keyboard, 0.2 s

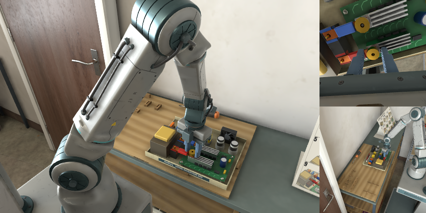R 103 627 613, 0 100 0, 72 0 -69, 33. Base. Camera 702, -1 57 82, 100 2 0

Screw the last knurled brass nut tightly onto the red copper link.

> x33
